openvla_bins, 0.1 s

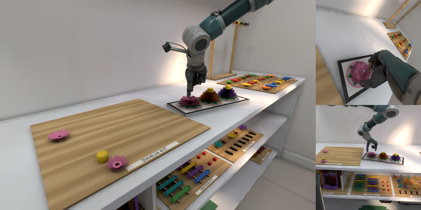R 136 -59 681, -2 95 32, 32 -30 90, 45, tips 15 5 125, 15 88 125, 6 43 74, -10 40 66, -21 39 60. Base. Camera 261, -2 -94 -35

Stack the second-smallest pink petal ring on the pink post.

127 127 127 128 128 128 121 128 128 128 128 128 128 128 128 128 128 128 128 128 128 128 128 128 128
